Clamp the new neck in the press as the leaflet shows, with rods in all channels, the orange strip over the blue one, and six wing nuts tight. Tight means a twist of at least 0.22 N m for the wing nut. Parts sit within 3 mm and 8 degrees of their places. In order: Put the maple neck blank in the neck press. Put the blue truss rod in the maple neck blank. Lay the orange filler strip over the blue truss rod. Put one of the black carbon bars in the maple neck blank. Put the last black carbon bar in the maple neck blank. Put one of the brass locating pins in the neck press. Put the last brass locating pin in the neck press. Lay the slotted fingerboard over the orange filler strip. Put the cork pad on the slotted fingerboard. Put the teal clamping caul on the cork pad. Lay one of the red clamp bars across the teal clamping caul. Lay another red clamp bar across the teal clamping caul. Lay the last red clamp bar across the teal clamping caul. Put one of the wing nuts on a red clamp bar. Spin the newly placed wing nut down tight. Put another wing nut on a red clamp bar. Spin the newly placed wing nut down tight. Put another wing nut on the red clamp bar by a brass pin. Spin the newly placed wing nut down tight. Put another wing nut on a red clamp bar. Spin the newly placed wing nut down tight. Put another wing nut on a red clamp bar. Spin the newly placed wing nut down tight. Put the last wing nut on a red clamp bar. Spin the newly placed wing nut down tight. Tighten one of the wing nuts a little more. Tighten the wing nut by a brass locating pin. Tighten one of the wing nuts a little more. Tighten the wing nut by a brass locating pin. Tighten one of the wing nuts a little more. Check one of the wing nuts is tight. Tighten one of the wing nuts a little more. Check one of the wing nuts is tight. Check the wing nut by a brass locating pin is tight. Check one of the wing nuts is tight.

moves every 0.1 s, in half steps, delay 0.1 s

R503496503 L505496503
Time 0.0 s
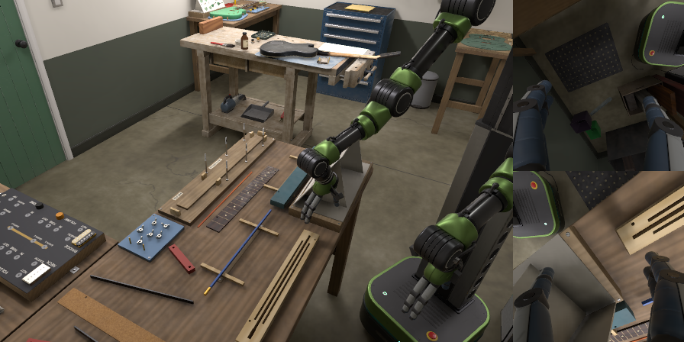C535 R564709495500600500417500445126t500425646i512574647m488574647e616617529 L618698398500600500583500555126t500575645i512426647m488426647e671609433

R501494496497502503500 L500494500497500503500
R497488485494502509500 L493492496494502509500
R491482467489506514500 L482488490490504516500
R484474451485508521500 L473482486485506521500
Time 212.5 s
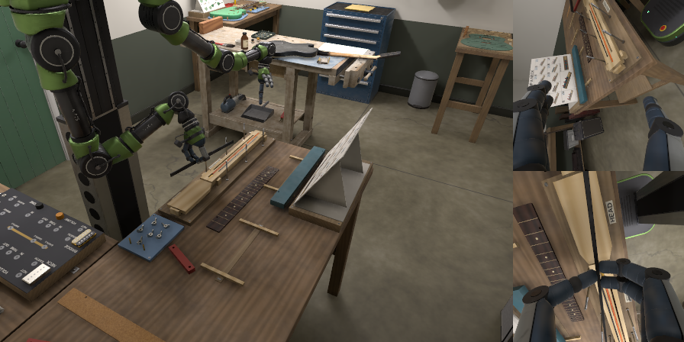C535 R452692544500600500421500561000t500491628i512508630m488508630e372667508 L517683687507552415473583549126t500575645i512426647m488426647e464632658

R557502611502482498500
R557504611500484498500
R557504609500486498500
R555504609500488500500
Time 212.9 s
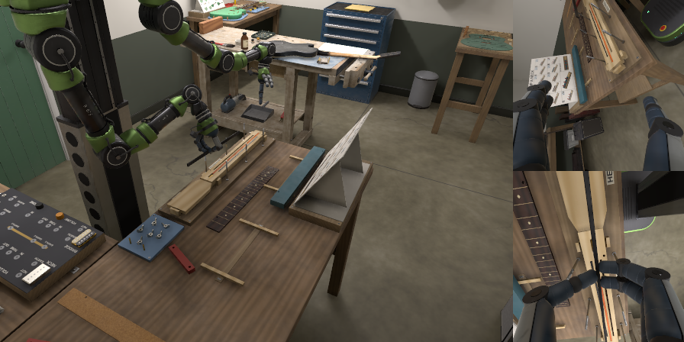C535 R461693563500600500415500552000t500491628i512508630m488508630e384665519 L517683687507552415473583549126t500575645i512426647m488426647e464632658

R555506609500490500500
R554512607
R551526602498496500500
R545542592498498502500
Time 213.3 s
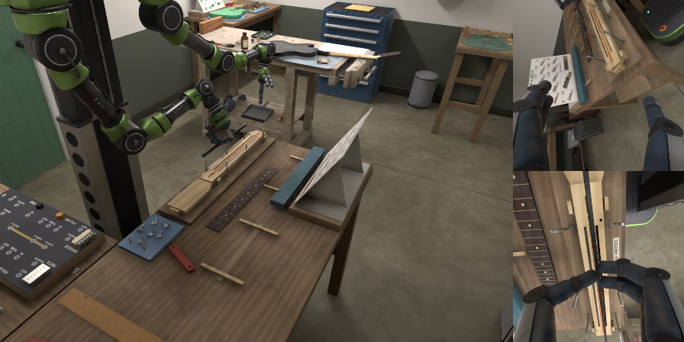C535 R471695581499600499412500547000t500491628i512508630m488508630e395658532 L517683687507552415473583549126t500575645i512426647m488426647e464632658

R532566567
R517582541
R505582515
R499568504
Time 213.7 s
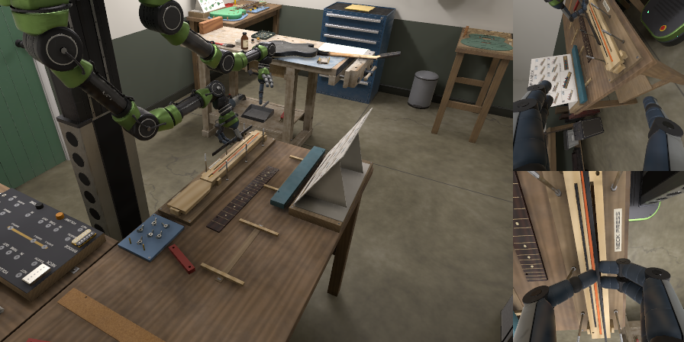C535 R478704594498600497411500547000t500491628i512508630m488508630e403651542 L517683687507552415473583549126t500575645i512426647m488426647e464632658

R496544499
hold
hold
hold
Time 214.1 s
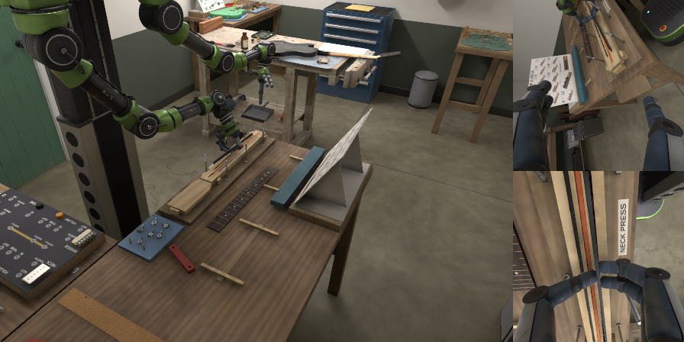C535 R478713595498600497411500547000t500491628i512508630m488508630e403651542 L517683687507552415473583549126t500575645i512426647m488426647e464632658

hold
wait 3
R497496497
hold
hold
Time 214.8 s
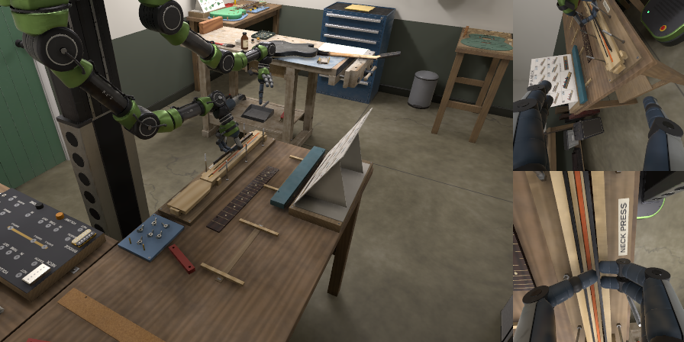C535 R478713595498600498411500547000t500491628i512508630m488508630e403651542 L517683687507552415473583549126t500575645i512426647m488426647e464632658

hold
hold
R498500498
R498502498502502498500
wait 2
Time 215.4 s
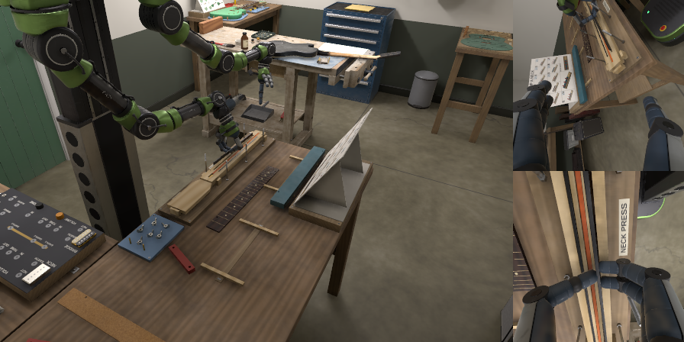C535 R478714595499600498412500547000t500491628i512508630m488508630e403651542 L517683687507552415473583549126t500575645i512426647m488426647e464632658

hold
R496498499
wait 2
R496500499500502500500
hold
R498502500
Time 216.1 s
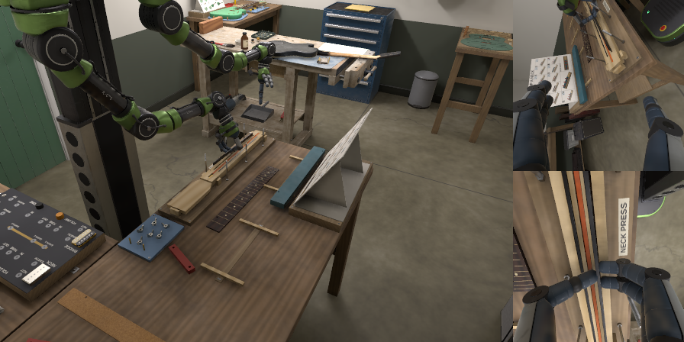C535 R478714595499600499412500548000t500491628i512508630m488508630e403651542 L517683687507552415473583549126t500575645i512426647m488426647e464632658

hold
hold
hold
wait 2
R498500498
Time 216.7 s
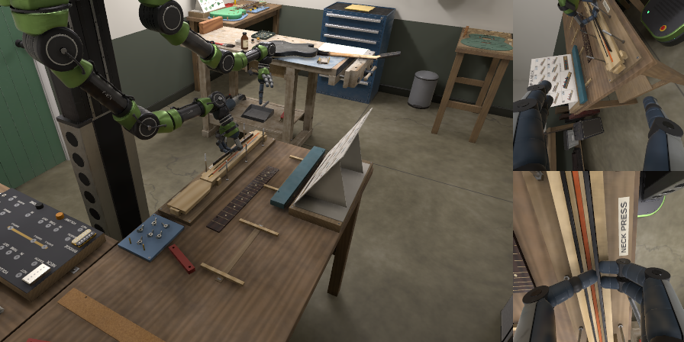C535 R478714595499600498412500548000t500491628i512508630m488508630e403651542 L517683687507552415473583549126t500575645i512426647m488426647e464632658

R498502498
R498504500
R496504499
R496506499
hold
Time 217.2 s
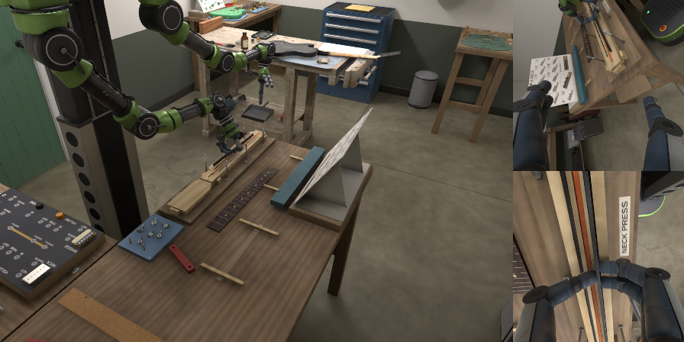C535 R478715595499600498412500548000t500491628i512508630m488508630e403651542 L517683687507552415473583549126t500575645i512426647m488426647e464632658

R498502500
hold
hold
hold
R498500500
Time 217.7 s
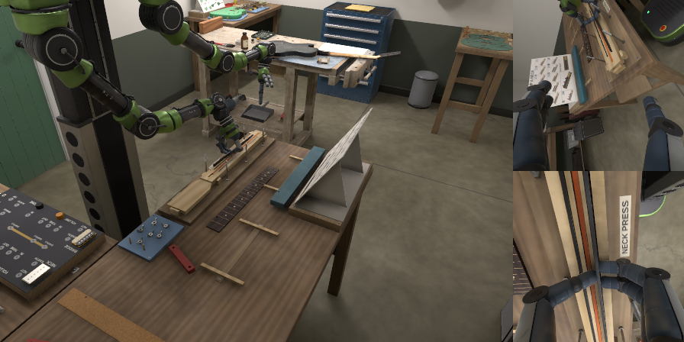C535 R478716595499600498412500548000t500491628i512508630m488508630e403651542 L517683687507552415473583549126t500575645i512426647m488426647e464632658

R498502500
R498502500
R498502500
R498502502
R498502502
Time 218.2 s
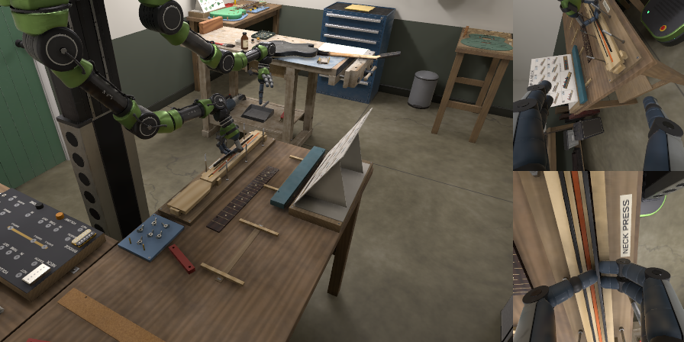C535 R478716595499600499412500548000t500491628i512508630m488508630e403651542 L517683687507552415473583549126t500575645i512426647m488426647e464632658

R498502502
hold
hold
R498498500
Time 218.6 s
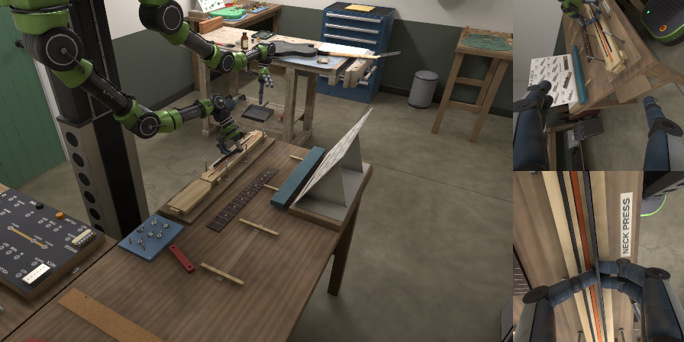C535 R478717595499600498412500548000t500491628i512508630m488508630e403650543 L517683687507552415473583549126t500575645i512426647m488426647e464632658

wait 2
Rt500502499i500499500m500498499
Rt500499500i500499500m500499500
Rt500498500i500502500m500502500
Rt500497500i500503500m500503500
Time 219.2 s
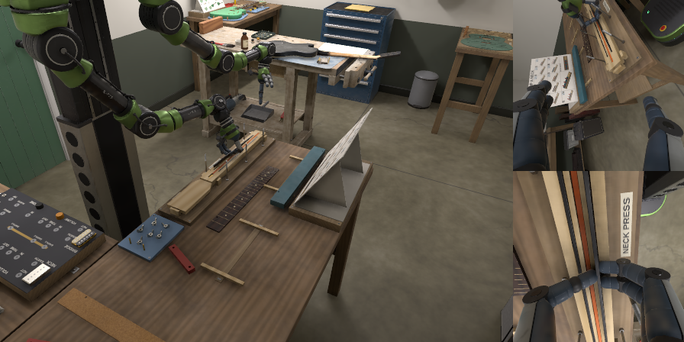C535 R478717595499600498412500548001t500490628i512508631m488508631e404650543 L517683687507552415473583549126t500575645i512426647m488426647e464632658

Rt500496500i500505500m500504500
R498498500t500496500m500504500
Ri500504500m500504500
hold
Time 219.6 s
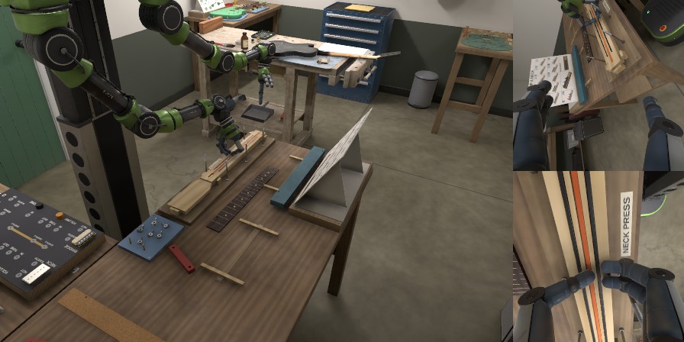C535 R478717595499600499412500548009t500486629i512512631m488512631e404650543 L517683687507552415473583549126t500575645i512426647m488426647e464632658

Rt500499501
hold
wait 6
R497480497500500498500
R495458497503500497500
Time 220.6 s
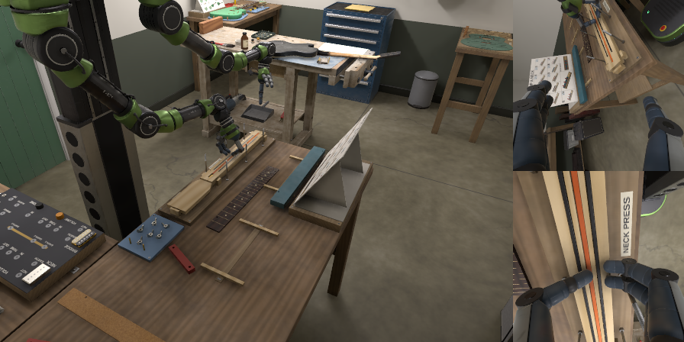C535 R478717595499600499412500548013t500484630i512515631m488515631e404650543 L517683687507552415473583549126t500575645i512426647m488426647e464632658

R494430492
R493412486503500497500
R485402468
R475404447
